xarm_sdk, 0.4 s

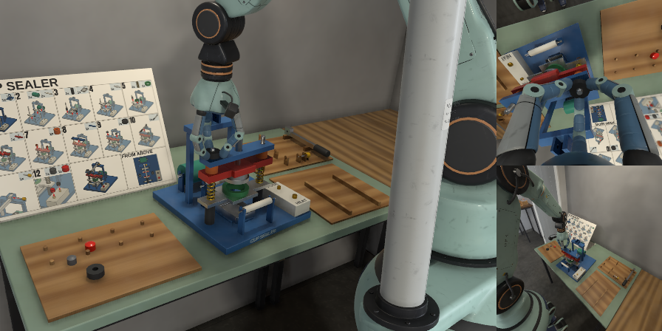R 395 168 192, 0 0 -100, 70 71 0, 25, tips 0 -20 146, 18 10 146, -18 10 146. Base. Camera -325 650 571, 71 -57 -43, -60 -80 7
arm.set_servo_cartesian([395.4, 168.4, 192.0, 179.9, 0.2, 135.5])
arm.set_gripper_position(148)
arm.move_thumb(0.0, -20.5, 146.2)
arm.move_index(17.7, 10.0, 146.0)
arm.move_middle(-17.6, 10.3, 146.4)
base.move(0.0, 0.0, 0.0)

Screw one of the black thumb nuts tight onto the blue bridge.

arm.set_servo_cartesian([395.4, 168.4, 192.0, 179.9, 0.2, 120.2])
arm.set_gripper_position(55)
arm.move_thumb(0.0, -5.6, 139.2)
arm.move_index(-2.3, 0.9, 135.0)
arm.move_middle(0.5, -0.7, 136.4)
base.move(0.1, 0.0, 0.0)
